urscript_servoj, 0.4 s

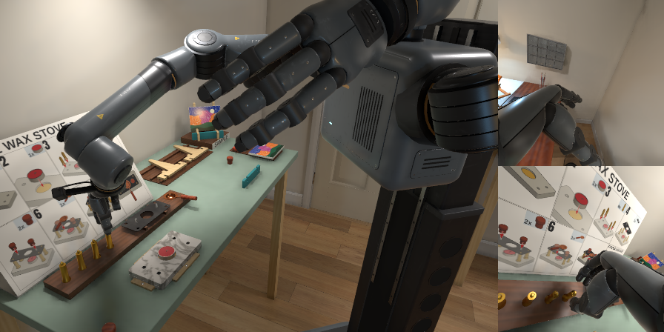R joints 89 30 -102 58 -104 86 -57, 637 -134 86, -1 0 -100, 26 -97 0, 32, tips 17 23 123, 26 71 125, 6 72 124, -13 40 66. L joints 75 142 -37 143 -87 57 -57, 427 264 485, 71 -34 -61, -47 -88 -5, 96, tips 17 13 122, 29 -106 123, 6 -107 125, -18 -107 121. Torso joints 675. Base. Camera 506 568 563, -25 -86 -45, -96 27 3
servoj([1.5465, 0.5203, -1.7803, 1.0048, -1.8166, 1.5050, -0.9892]) # right
rq_move(170) # right
set_thumb([0.017, 0.023, 0.123]) # right
set_index([0.026, 0.071, 0.125]) # right
set_middle([0.006, 0.072, 0.124]) # right
set_ring([-0.013, 0.040, 0.066]) # right
servoj([1.3111, 2.4864, -0.6400, 2.4970, -1.5099, 1.0020, -1.0012]) # left
rq_move(0) # left
set_thumb([0.017, 0.013, 0.122]) # left
set_index([0.029, -0.106, 0.123]) # left
set_middle([0.006, -0.107, 0.125]) # left
set_ring([-0.018, -0.107, 0.121]) # left
set_torso([0.675])
set_base([0.000, 0.000, 0.0000])

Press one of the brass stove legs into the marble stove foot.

servoj([1.5345, 0.5104, -1.7856, 0.9993, -1.8274, 1.4909, -0.9729]) # right
rq_move(176) # right
set_index([0.026, 0.070, 0.124]) # right
set_middle([0.006, 0.070, 0.124]) # right
set_index([0.029, -0.106, 0.124]) # left
